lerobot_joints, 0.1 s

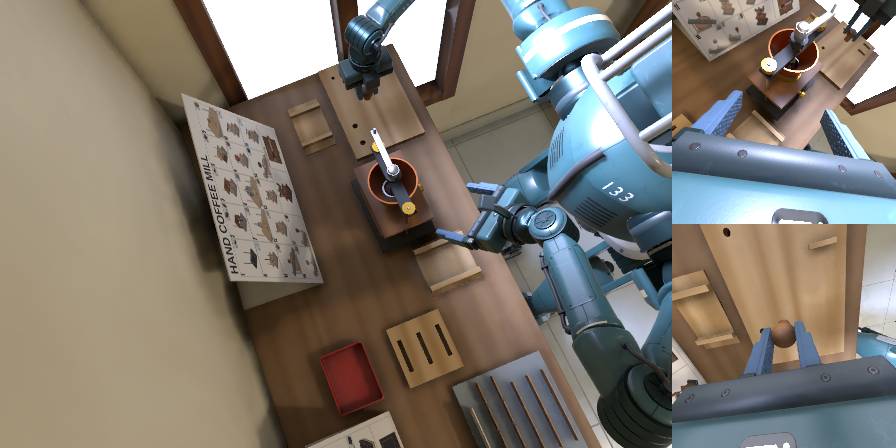R joints 76 91 -85 113 -94 81 -67, 347 -441 100, 0 0 -100, -100 0 0, 27. L joints 125 24 -112 142 -130 44 -92, 316 -50 238, 41 -61 -68, -83 -56 0, 100. Torso joints 382. Base. Camera 576 215 1241, -3 -31 -95, -93 37 -9
{"right_j1.pos": 75.5, "right_j2.pos": 90.7, "right_j3.pos": -84.9, "right_j4.pos": 113.5, "right_j5.pos": -93.6, "right_j6.pos": 81.1, "right_j7.pos": -66.9, "right_grip.pos": 25, "left_j1.pos": 124.6, "left_j2.pos": 23.7, "left_j3.pos": -112.3, "left_j4.pos": 141.8, "left_j5.pos": -130.0, "left_j6.pos": 43.8, "left_j7.pos": -92.5, "left_grip.pos": 91, "t1.pos": 381.7, "forward.pos": 0.0, "left.pos": 0.0, "turn_left.pos": 0.0}

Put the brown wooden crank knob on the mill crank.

{"right_j1.pos": 78.5, "right_j2.pos": 89.9, "right_j3.pos": -80.6, "right_j4.pos": 114.8, "right_j5.pos": -90.8, "right_j6.pos": 87.9, "right_j7.pos": -65.0, "right_grip.pos": 17, "left_j1.pos": 124.6, "left_j2.pos": 23.7, "left_j3.pos": -112.3, "left_j4.pos": 141.8, "left_j5.pos": -130.0, "left_j6.pos": 43.8, "left_j7.pos": -92.5, "left_grip.pos": 91, "t1.pos": 381.7, "forward.pos": 0.0, "left.pos": -0.2, "turn_left.pos": 0.0}
